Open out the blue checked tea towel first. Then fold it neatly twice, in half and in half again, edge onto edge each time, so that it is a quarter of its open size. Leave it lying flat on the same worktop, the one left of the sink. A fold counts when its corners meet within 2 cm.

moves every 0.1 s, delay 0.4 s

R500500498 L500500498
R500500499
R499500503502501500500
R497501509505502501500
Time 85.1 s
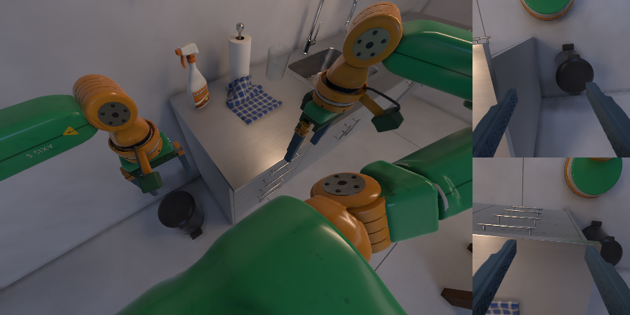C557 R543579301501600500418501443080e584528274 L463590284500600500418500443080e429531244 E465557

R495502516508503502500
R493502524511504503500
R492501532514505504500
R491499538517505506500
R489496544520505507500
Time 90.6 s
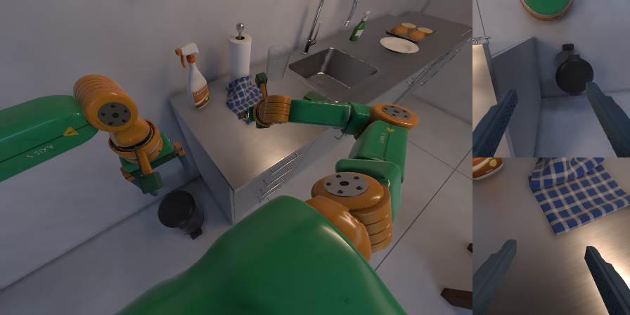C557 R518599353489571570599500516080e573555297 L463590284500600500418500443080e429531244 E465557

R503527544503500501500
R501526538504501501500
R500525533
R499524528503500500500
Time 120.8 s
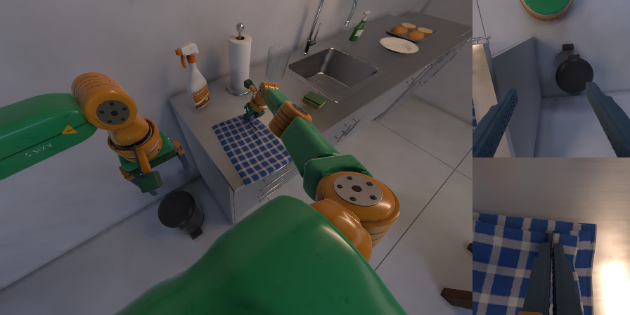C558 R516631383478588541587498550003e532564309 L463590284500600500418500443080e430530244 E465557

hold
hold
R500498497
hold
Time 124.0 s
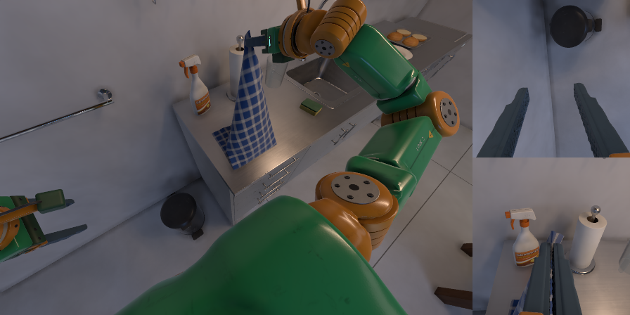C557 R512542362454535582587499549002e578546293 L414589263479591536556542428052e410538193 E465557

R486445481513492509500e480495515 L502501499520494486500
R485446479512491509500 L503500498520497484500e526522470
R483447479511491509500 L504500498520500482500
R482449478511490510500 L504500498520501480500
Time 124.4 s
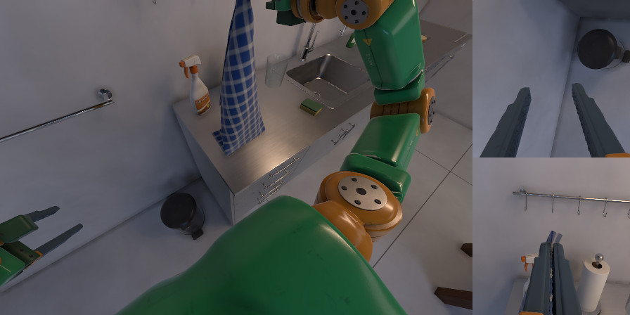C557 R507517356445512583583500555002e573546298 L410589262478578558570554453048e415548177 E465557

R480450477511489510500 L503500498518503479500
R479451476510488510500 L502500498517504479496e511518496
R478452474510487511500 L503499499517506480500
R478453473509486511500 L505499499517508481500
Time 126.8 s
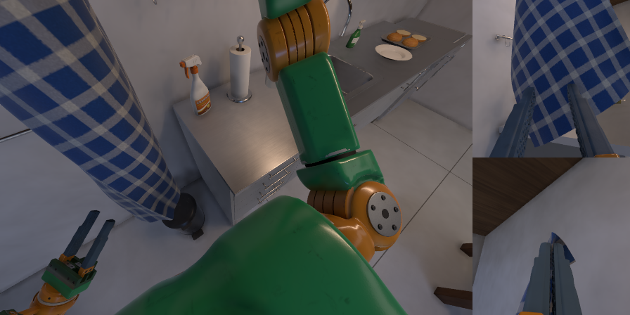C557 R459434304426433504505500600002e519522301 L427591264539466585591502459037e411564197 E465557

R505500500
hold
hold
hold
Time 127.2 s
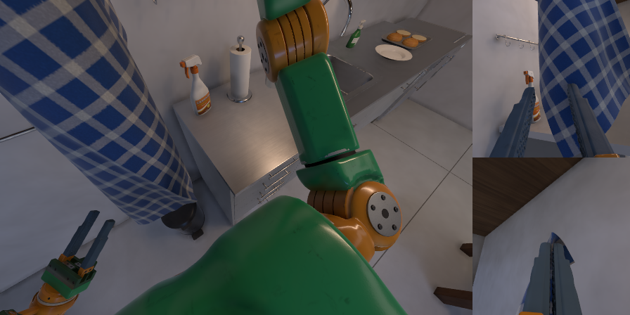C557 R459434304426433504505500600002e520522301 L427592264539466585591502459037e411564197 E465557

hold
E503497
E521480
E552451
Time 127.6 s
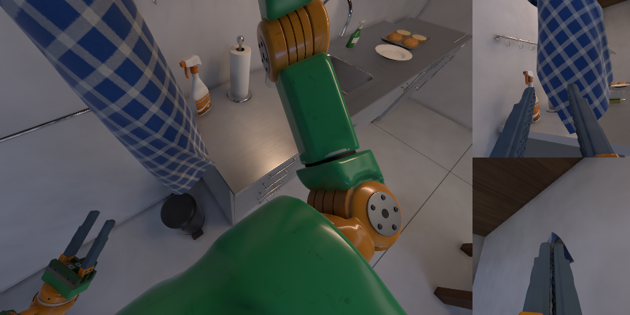C557 R459434305426433504506500600002e520522301 L427591264539466585591502459037e411564196 E465557

E585420
E607400
E610398
E591415
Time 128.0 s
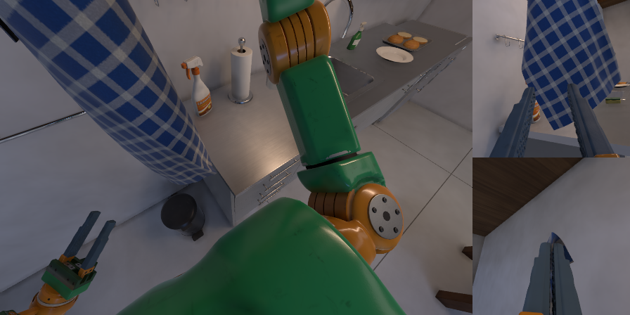C557 R460434305426433504506500600002e520522301 L427592265540466585591502458037e411564197 E466557

E557446
hold
hold
hold
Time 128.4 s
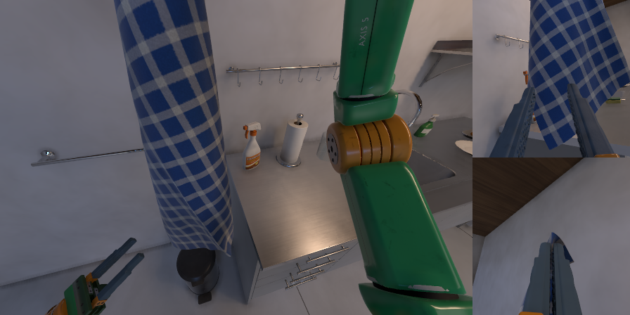C536 R493444311433433533544500590002e548532284 L448601286570466563568502426037e406574230 E489536

hold
hold
hold
hold
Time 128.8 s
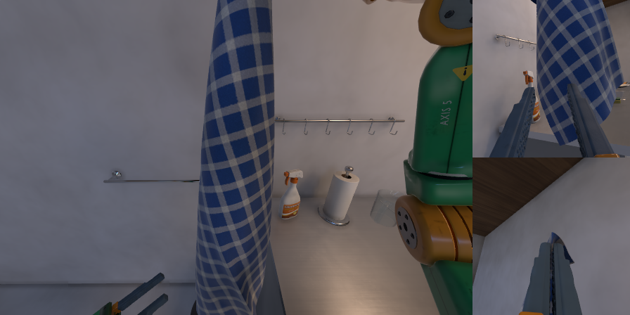C525 R510449310441433545561500579002e559537273 L461606295581466548552502415037e410579248 E500525

hold
hold
hold
hold
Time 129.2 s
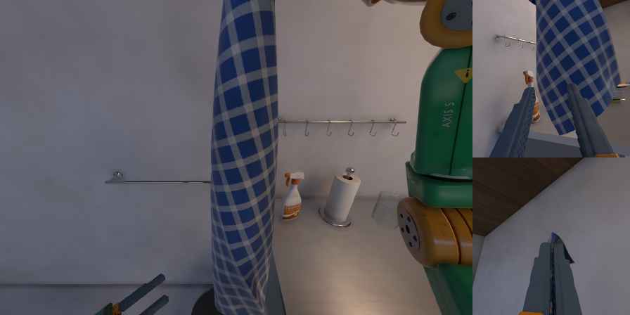C525 R511449310441433545561500579002e559537273 L461606295581466548552502415037e410579248 E500525

hold
hold
hold
hold
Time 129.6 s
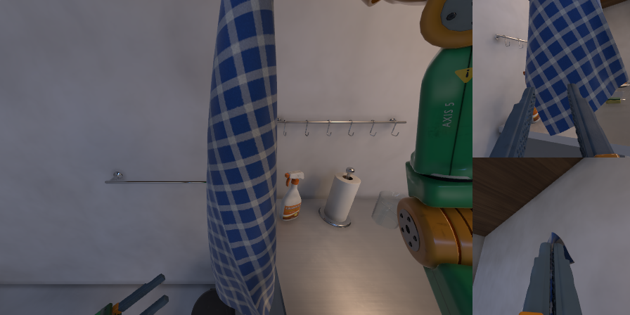C525 R511449310441433545561500579002e559537273 L461606295581466548552502415037e410579248 E500525

hold
hold
hold
hold
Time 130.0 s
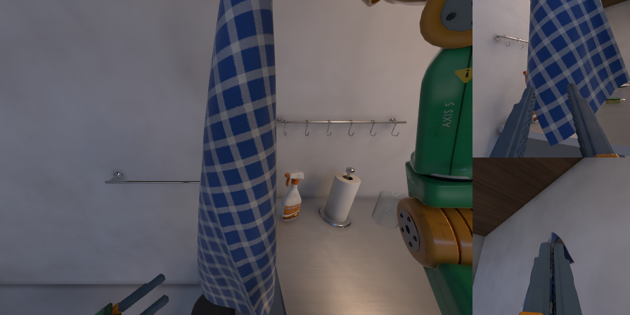C525 R511449310441433545561500579002e559537273 L461606295581466548552502415037e410579248 E500525

hold
hold
hold
hold
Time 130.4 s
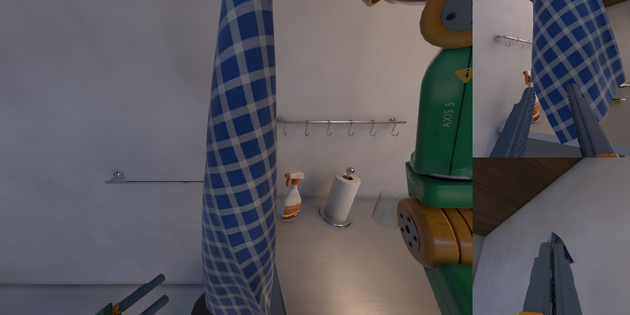C525 R511449310441433545561500579002e559537273 L461606295581466548552502415037e410579248 E500525

hold
hold
hold
hold
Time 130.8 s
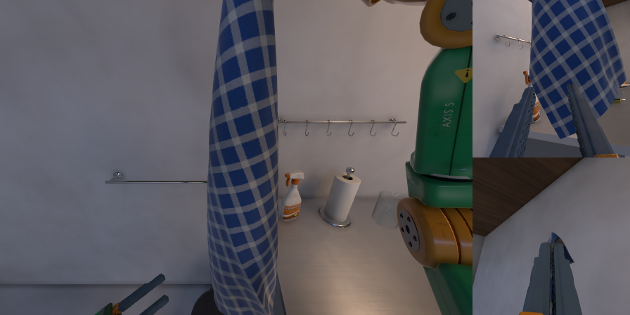C525 R511449310441433545561500579002e559537273 L461606295581466548552502415037e410579248 E500525

hold
hold
hold
hold
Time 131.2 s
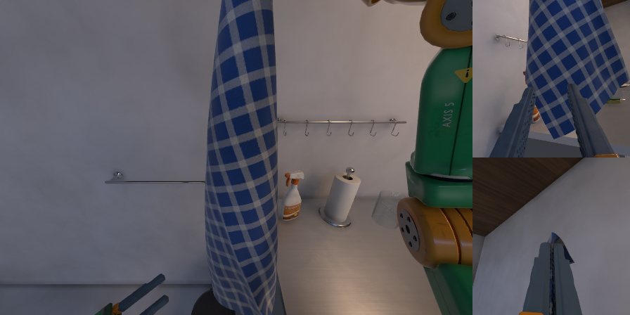C525 R511449310441433545561500579002e559537273 L461606295581466548552502415037e410579248 E500525

hold
hold
hold
hold
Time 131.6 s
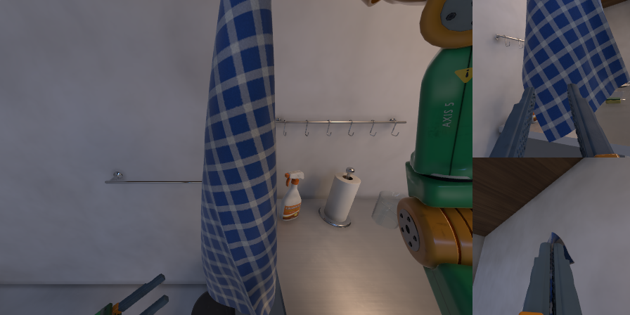C525 R511449310441433545561500579002e559537273 L461606295581466548552502415037e410579248 E500525

hold
hold
hold
hold
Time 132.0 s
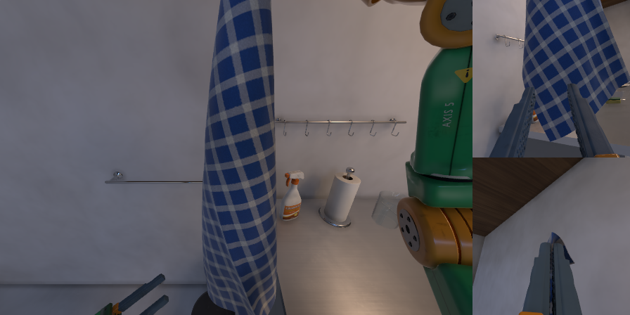C525 R511449310441433545561500579002e559537273 L461606295581466548552502415037e410579248 E500525

hold
hold
hold
hold
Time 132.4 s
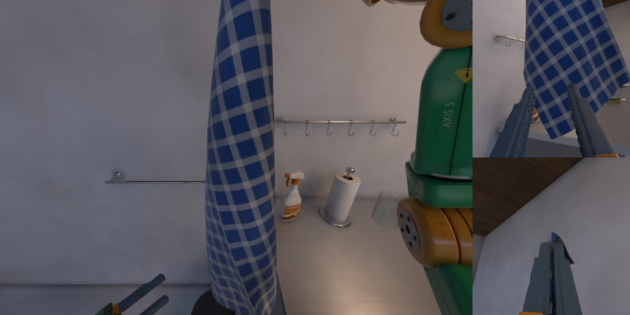C525 R511449310441433545561500579002e559537273 L461606295581466548552502415037e410579248 E500525

hold
hold
hold
hold
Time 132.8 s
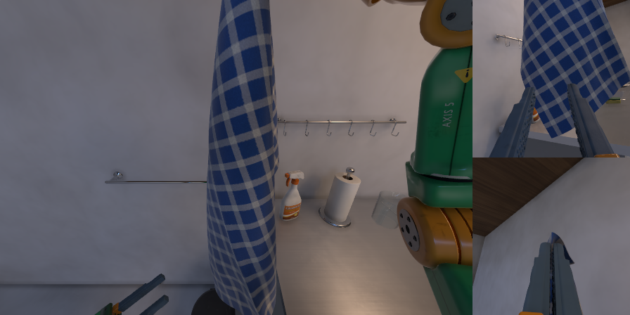C525 R511449310441433545561500579002e559537273 L461606295581466548552502415037e410579248 E500525

hold
hold
hold
hold
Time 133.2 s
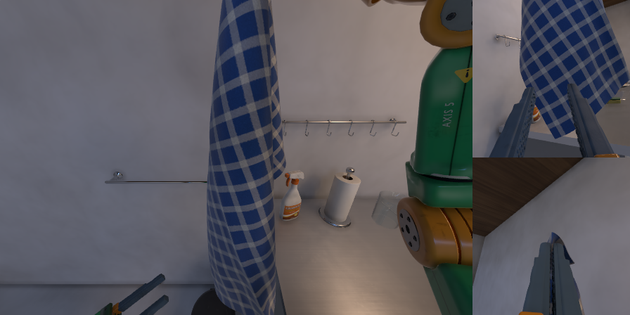C525 R511449310441433545561500579002e559537273 L461606295581466548552502415037e410579248 E500525

hold
hold
hold
hold
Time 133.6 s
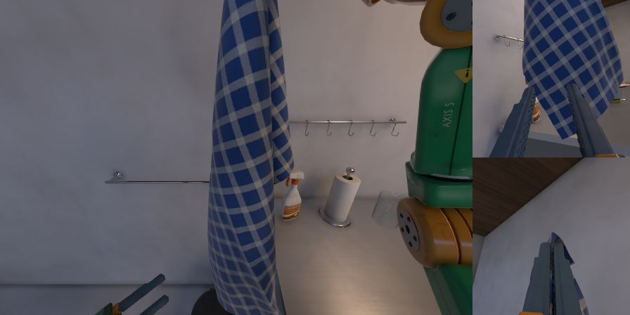C525 R511449310441433545561500579002e559537273 L461606295581466548552502415037e410579248 E500525

hold
hold
hold
hold
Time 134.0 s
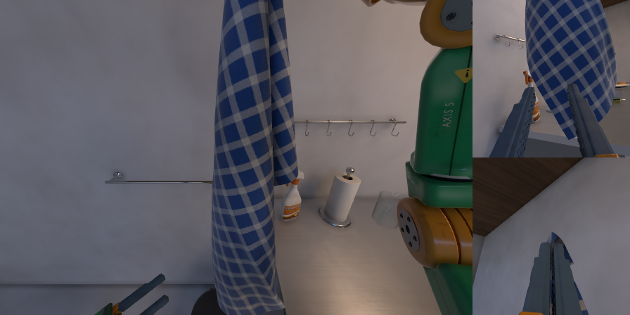C525 R511449310441433545561500579002e559537273 L461606295581466548552502415037e410579248 E500525

hold
hold
hold
hold
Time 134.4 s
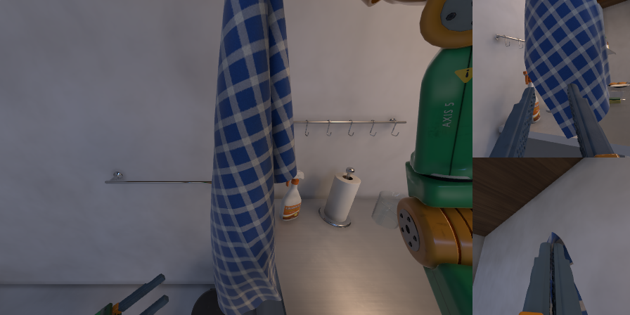C525 R511449310441433545561500579002e559537273 L461606295581466548552502415037e410579248 E500525

hold
hold
hold
hold
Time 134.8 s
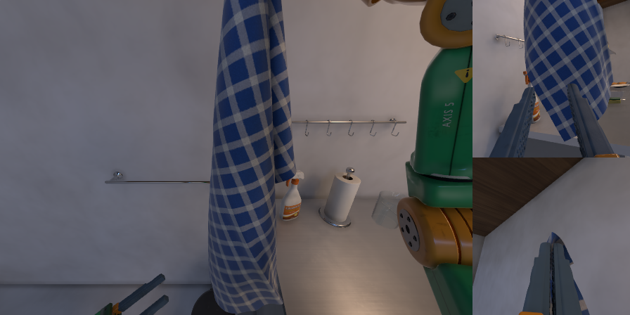C525 R511449310441433545561500579002e559537273 L461606295581466548552502415037e410579248 E500525

hold
hold
hold
hold
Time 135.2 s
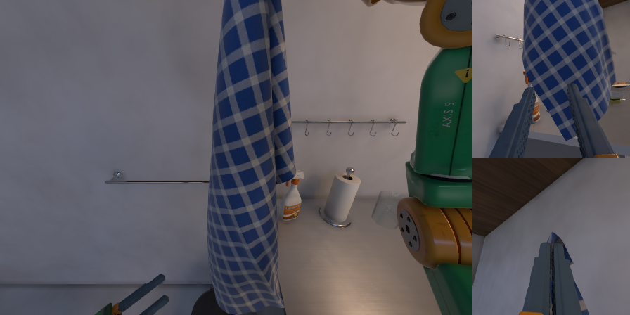C525 R511449310441433545561500579002e559537273 L461606295581466548552502415037e410579248 E500525

hold
hold
hold
hold
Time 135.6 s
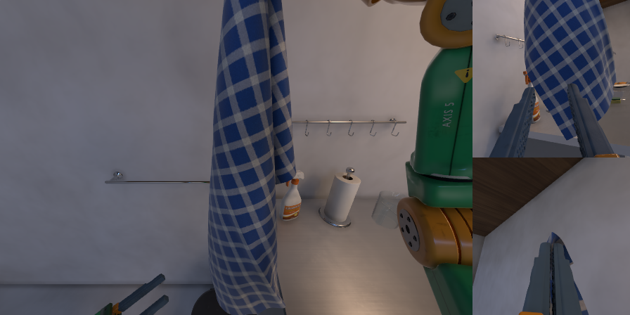C525 R511449310441433545561500579002e559537273 L461606295581466548552502415037e410579248 E500525

hold
hold
hold
hold
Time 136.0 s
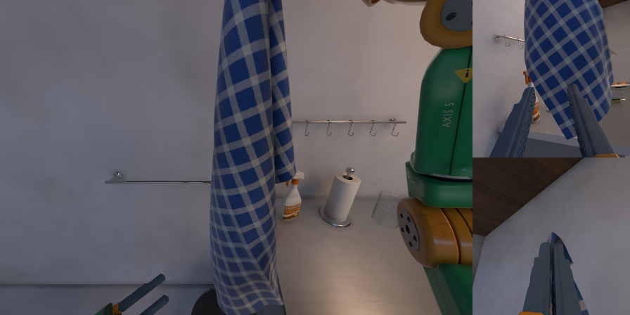C525 R511449310441433545561500579002e559537273 L461606295581466548552502415037e410579248 E500525

hold
hold
hold
hold
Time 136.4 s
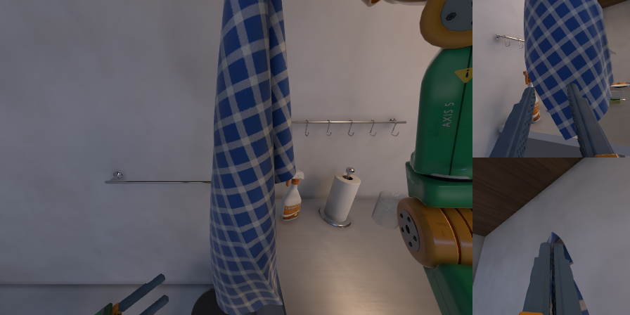C525 R511449310441433545561500579002e559537273 L461606295581466548552502415037e410579248 E500525

hold
hold
hold
hold
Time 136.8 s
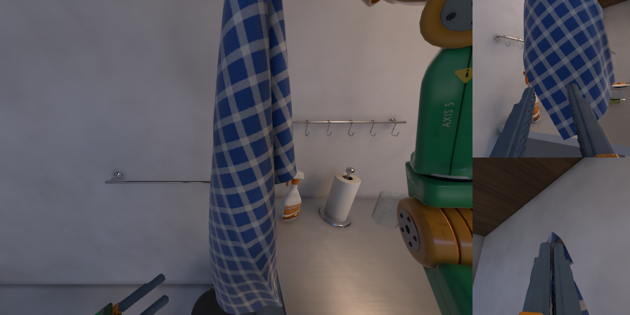C525 R511449310441433545561500579002e559537273 L461606295581466548552502415037e410579248 E500525

hold
R503500498502503499500 L503500498500500499500
R503500498504507497500 L504501497
R504500498505510496500 L504501497e500503498
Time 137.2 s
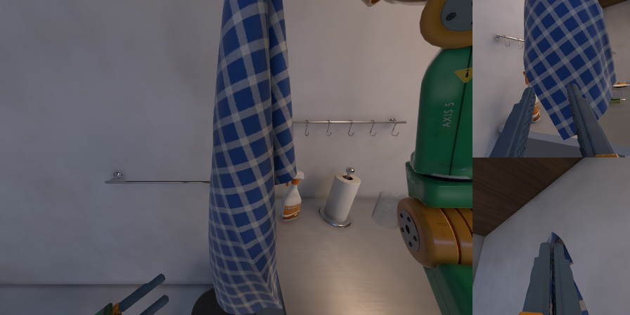C525 R511449310441433545561500579002e559537273 L461606295581466548552502415037e410579248 E500525

R504500499505512495500 L505501497e499503496
R504500498505513495500 L505501496e499502496
R504500498505513495500 L505501496e500503498
R504500499506514494500 L505501497e500504498
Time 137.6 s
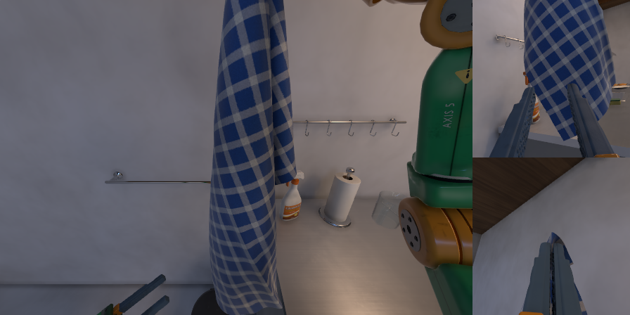C525 R511449310442433546565497576002e559537273 L462607295580465548552502415037e410580248 E500525

R504500500506514493500 L505501497e500504497
R505500499506515493500 L505502496500499500500e500506496
R505500499506516493500 L506502496e500506495
R505499499506516493500 L506502496500500499500e500506495
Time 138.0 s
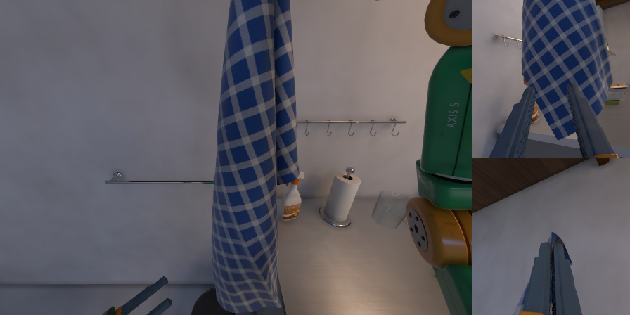C525 R512449310446434552577487563002e560536272 L464607294580465548552502415037e410581246 E500525

R505500499505516492500 L506502496e500505494
R505500499505517492500 L506502496e500504494
R505500499505517491500 L506502496e501506496
R505500499505517491500 L506502496e501506496
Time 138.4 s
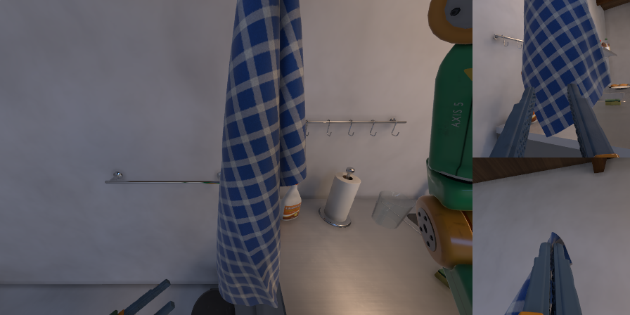C525 R514449311451435558586474543002e561535271 L466608293580465549553502415037e410582244 E500525

R505500499505517491500 L507502496500499500500e501506496
R505500500505516491500 L506501496e500504495
R505500500504516491500 L506501496500500499500e501506495
R505500499503516491500 L506502497e502506495
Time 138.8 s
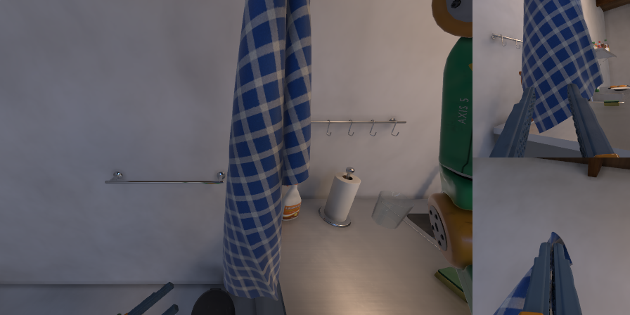C525 R515449311458436564590461519002e562533270 L468609292580464549553501415037e410585242 E500525

R504500499503515492500 L506502497e502506496
R504499499503514492500 L505502496e501504496
R504500499503514492500 L505502496500499500500e501504496
R504500499503513492500 L505501497e501504496
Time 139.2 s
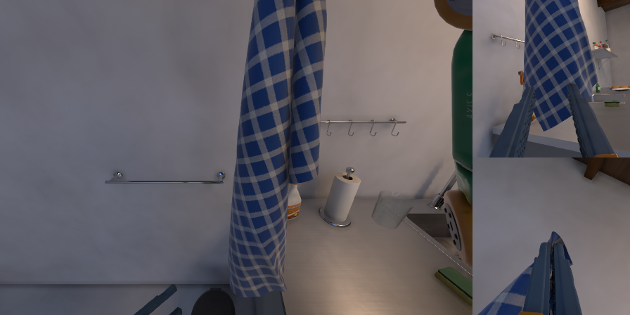C525 R517449312466437569586448495002e563530268 L470609291579463549553501415037e410587240 E500525

R504500499502513492500 L505501497e501504497
R504500499502511493500 L505501497e501504497
R504500499501510494500 L504501497e501503497
R504500499501509494500 L504501497500500499500e502504498
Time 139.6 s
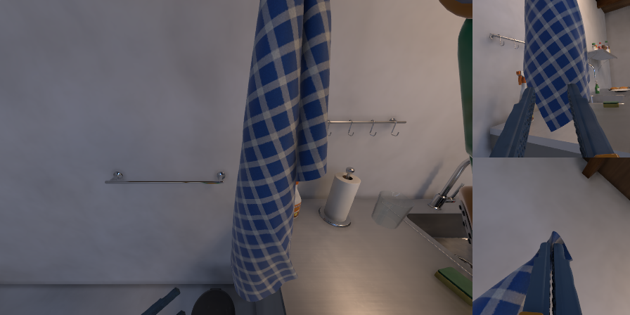C525 R518449312474438573576439476002e562528266 L472611290578463550554500416037e410589238 E500525

R503500499501509495500 L504501497e502504499
R502499499501505497500
hold
R502500498
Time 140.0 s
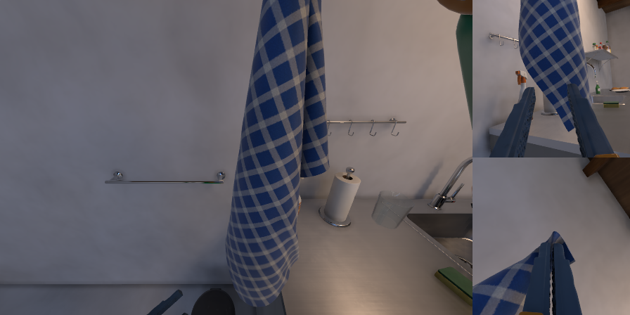C525 R519449312480438576564433463002e562526264 L473611289578463550554500416037e411590237 E500525

hold
hold
hold
hold
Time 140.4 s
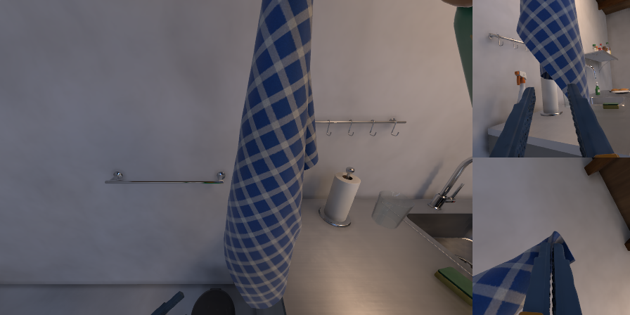C525 R519449313482439577557430457002e561525264 L474611289578462550554500416037e411591236 E500525

hold
hold
hold
hold
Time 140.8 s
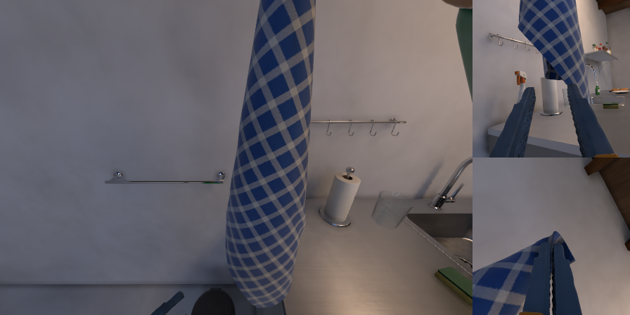C525 R520449313482439577558430457002e561525264 L474611289578462550554500416037e411591236 E500525

hold
hold
hold
hold
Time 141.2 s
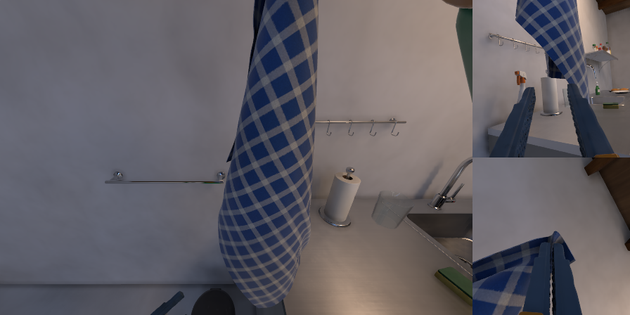C525 R520449313482439577558430457002e561525264 L474611289578462550554500416037e411591236 E500525

hold
hold
hold
hold
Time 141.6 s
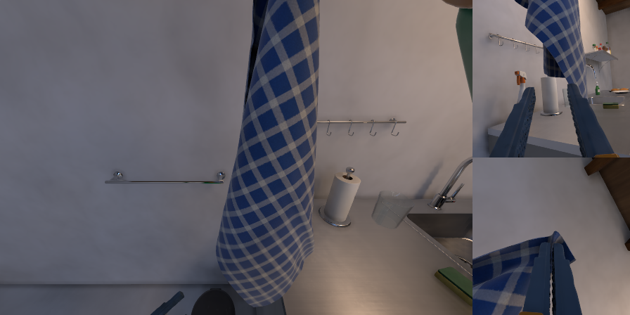C525 R520449313482439577558430457002e561525264 L474611289578462550554500416037e411591236 E500525

hold
hold
hold
hold
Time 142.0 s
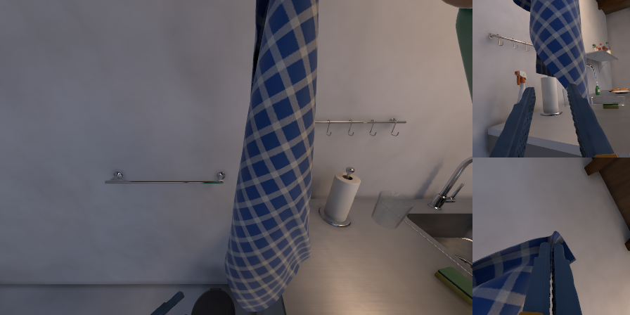C525 R520449313482439577558430457002e561525264 L474611289578462550554500416037e411591236 E500525

hold
hold
hold
hold
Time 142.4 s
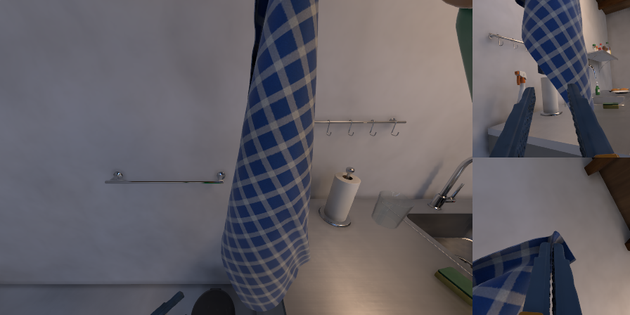C525 R520449313482439577558430457002e561525264 L474611289578462550554500416037e411591236 E500525

hold
hold
hold
hold
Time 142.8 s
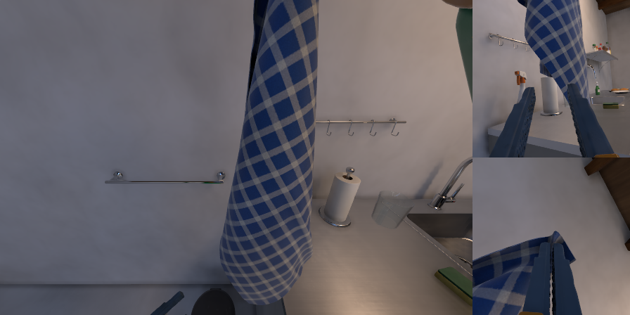C525 R520449313482439577558430457002e561525264 L474611289578462550554500416037e411591236 E500525

hold
hold
hold
hold
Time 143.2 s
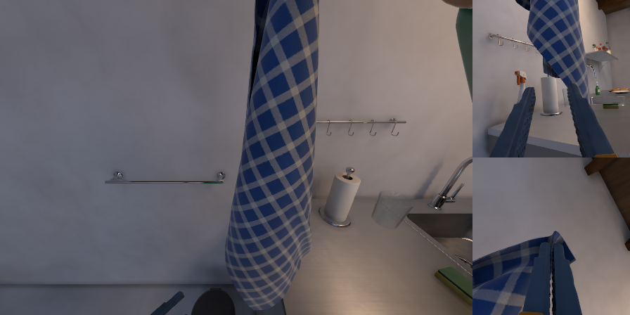C525 R520449313482439577558430457002e561525264 L474611289578462550554500416037e411591236 E500525

hold
hold
hold
hold
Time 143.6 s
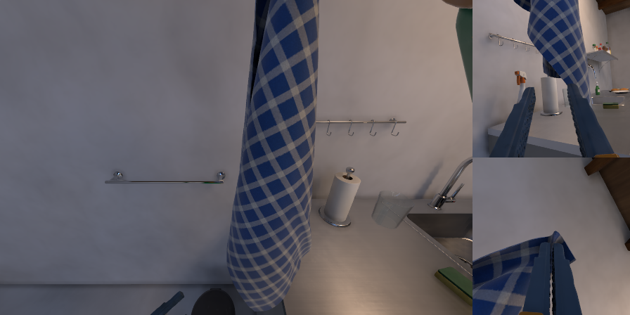C525 R520449313482439577558430457002e561525264 L474611289578462550554500416037e411591236 E500525

hold
hold
hold
hold
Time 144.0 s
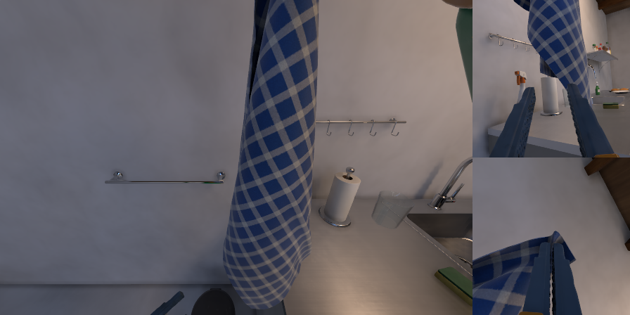C525 R520449313482439577558430457002e561525264 L474611289578462550554500416037e411591236 E500525

hold
hold
hold
hold
